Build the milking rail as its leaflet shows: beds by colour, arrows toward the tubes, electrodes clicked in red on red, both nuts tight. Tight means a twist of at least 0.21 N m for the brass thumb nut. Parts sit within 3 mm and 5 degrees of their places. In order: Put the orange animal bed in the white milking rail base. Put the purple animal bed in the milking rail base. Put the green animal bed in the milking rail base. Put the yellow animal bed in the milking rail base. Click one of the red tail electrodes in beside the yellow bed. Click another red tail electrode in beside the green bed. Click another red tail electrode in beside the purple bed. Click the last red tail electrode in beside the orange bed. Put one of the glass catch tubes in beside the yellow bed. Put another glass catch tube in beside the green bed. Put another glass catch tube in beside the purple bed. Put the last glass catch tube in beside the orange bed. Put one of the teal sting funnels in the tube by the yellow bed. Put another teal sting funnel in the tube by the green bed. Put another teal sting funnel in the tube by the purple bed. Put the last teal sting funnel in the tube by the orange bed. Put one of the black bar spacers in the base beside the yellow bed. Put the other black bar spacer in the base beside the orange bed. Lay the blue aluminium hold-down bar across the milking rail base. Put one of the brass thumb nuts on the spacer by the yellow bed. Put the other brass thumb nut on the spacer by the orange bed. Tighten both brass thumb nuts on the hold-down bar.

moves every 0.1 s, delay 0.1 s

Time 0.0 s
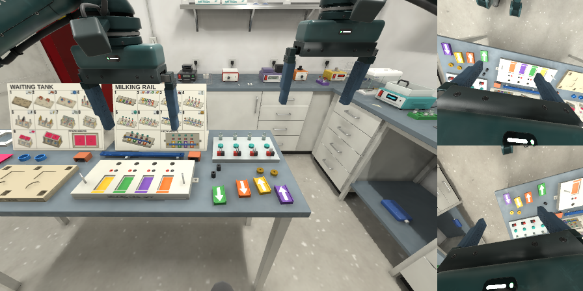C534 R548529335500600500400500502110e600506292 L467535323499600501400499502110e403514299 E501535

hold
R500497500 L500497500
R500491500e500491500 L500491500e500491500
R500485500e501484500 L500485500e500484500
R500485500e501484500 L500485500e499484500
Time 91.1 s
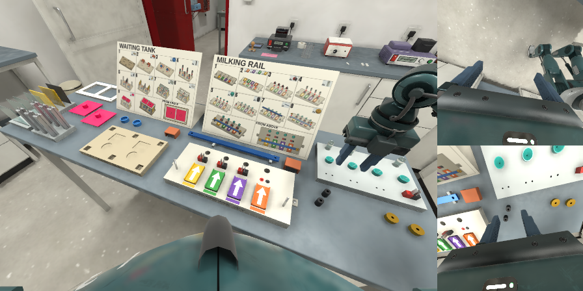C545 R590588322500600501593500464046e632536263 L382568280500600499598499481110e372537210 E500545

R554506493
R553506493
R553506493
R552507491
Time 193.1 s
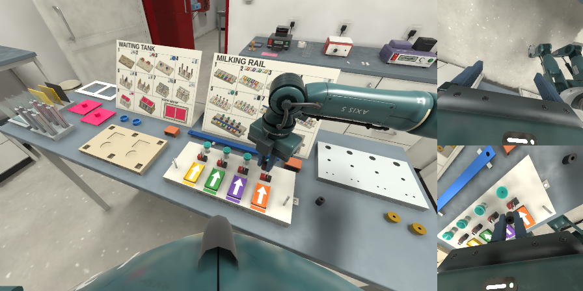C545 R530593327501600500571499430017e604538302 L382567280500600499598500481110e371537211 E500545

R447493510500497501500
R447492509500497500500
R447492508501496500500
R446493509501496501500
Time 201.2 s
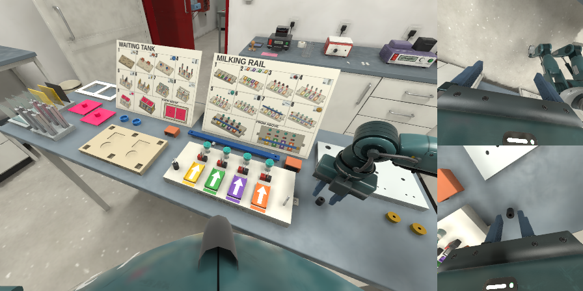C545 R574610311501600501580500440033e632542265 L382567280500600499598500481110e371537211 E500545

R501511500
R500507500
hold
hold
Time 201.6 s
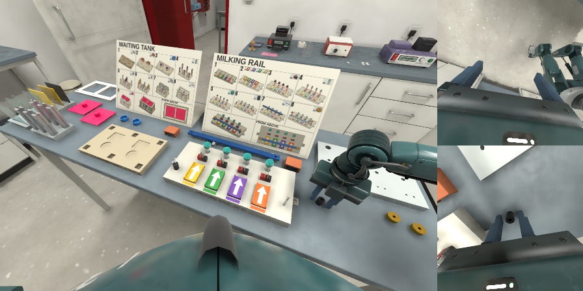C545 R574615311501600500580500440033e631543265 L382567280500600499598500481110e371537211 E500545

R500499500500500500479
hold
hold
hold
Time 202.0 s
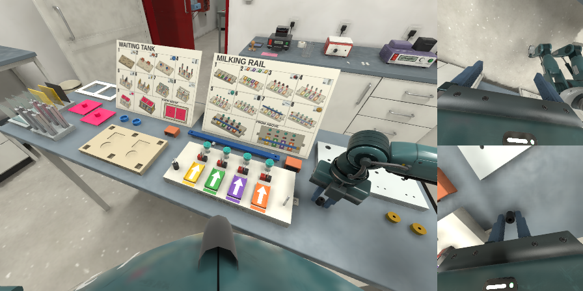C545 R574615311501600500580500440019e631543265 L382567280500600499598500481110e371537211 E500545

R500499501
R500493501
R500487500
R501483499500500500490
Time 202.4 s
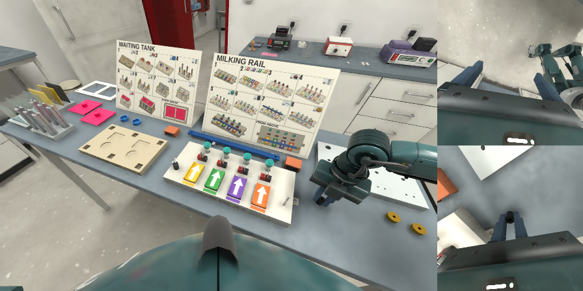C545 R574614311501600500580500440017e631543265 L382567280500600499598500481110e371537211 E500545

R501483499
R501490500
R501497500
R500500500
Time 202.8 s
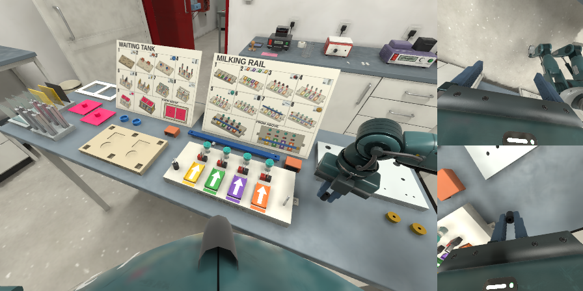C545 R574608311501600501580500440017e632541264 L382567280500600499598500481110e371537211 E500545

hold
hold
hold
R498491500
R495482499
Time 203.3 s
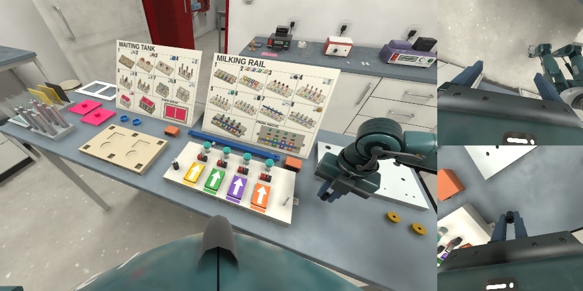C545 R574607311501600500580500440017e632541264 L382567280500600499598500481110e371537211 E500545

R482475498
R468473496
R459472494
R456473492e482491538
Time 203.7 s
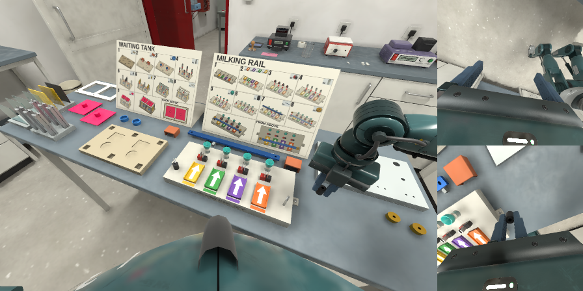C545 R564596310501600501580500440017e630540270 L382567280500600499598500481110e371537211 E500545

R456477492e476488541
R458483493e474493539
R472501495e483502524
R488516497
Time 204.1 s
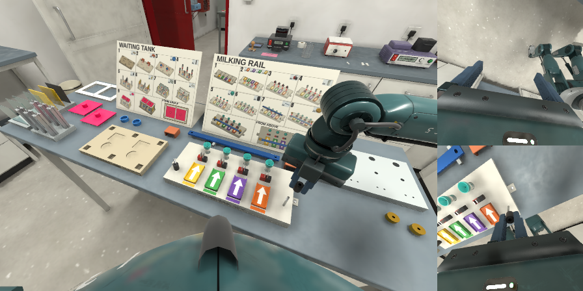C545 R546588306501600501580500440017e620536287 L382567280500600499598500481110e372537211 E500545

R497519499
R499514501
R500507501
hold
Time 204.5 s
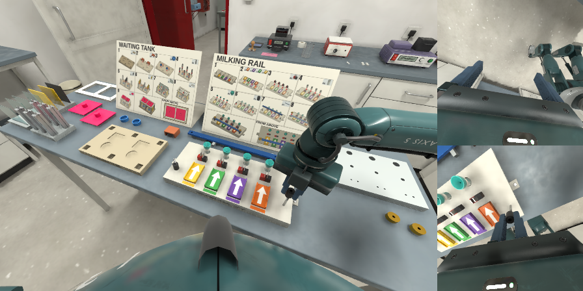C545 R545595306501600500580500440017e618539289 L382567280500600499598500481110e371537211 E500545

hold
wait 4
R500501500
R500501499
R500502499
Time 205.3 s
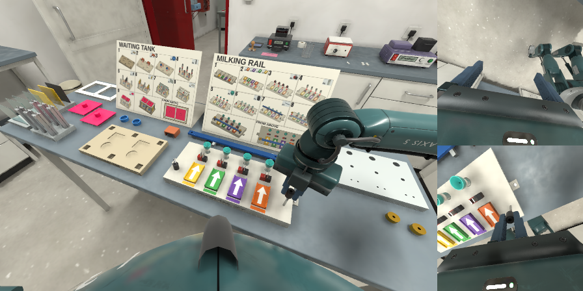C545 R545595306501600500580500440017e618540289 L382567280500600499598500481110e371537211 E500545

R500503500
R501504500
R501504500
R501504500
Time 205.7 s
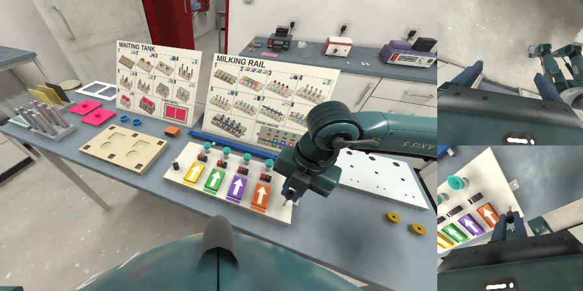C545 R545596306501600500580500440017e618540289 L382567280500600499598500481110e371537211 E500545

R501503500
hold
hold
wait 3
R499507500
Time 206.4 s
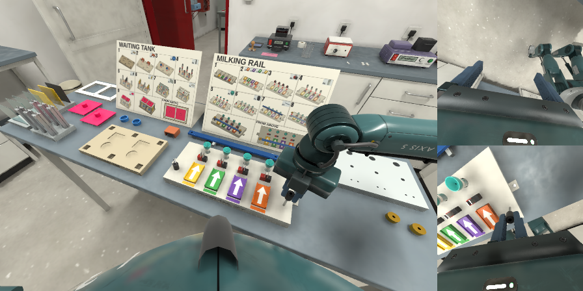C545 R545597306501600500580500440017e618541289 L382567280500600499598500481110e371537211 E500545

R499515500
R500519501
R500518501
R500515500
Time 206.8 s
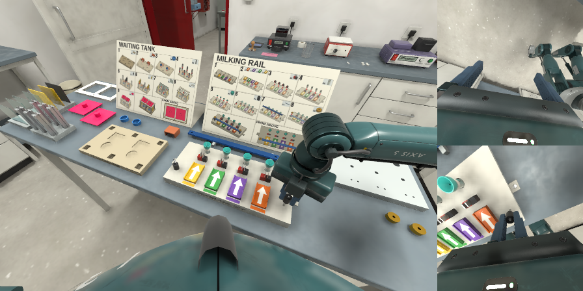C545 R545603306501600500580500440017e618543289 L382567280500600499598500481110e371537211 E500545

R500511500
R500506500
R500502500500500500515
R500500500500500500511
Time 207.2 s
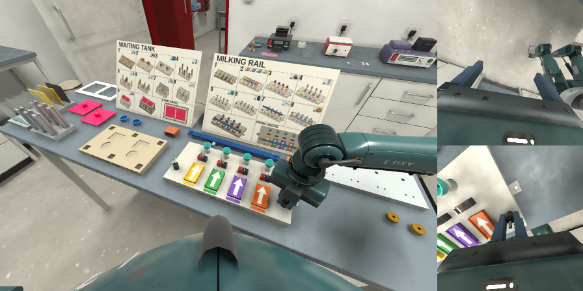C545 R545608306501600500580500440017e618546288 L382567280500600499598500481110e371537211 E500545

hold
hold
R500498500
R500490499
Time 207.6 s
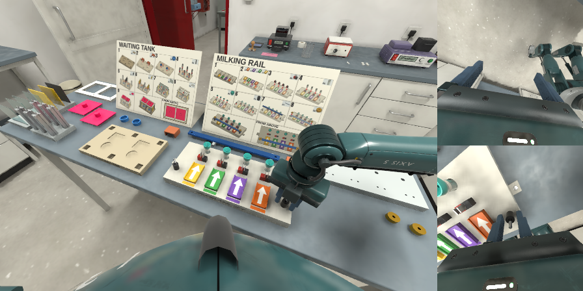C545 R545608306501600500580500440028e618546288 L382567280500600499598500481110e371537211 E500545

R500481499
R499470501
R497464505500499500507e498480505
R493465512500494500500
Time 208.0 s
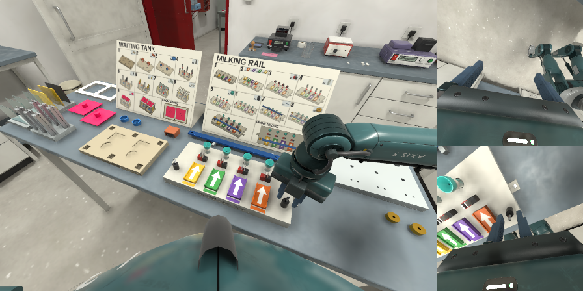C545 R545600306501600501580500440028e618542289 L382567280500600499598500481110e371537211 E500545

R489471520500488500500
R486482526499479500500
R485492530499470500500
R483502535500466500500
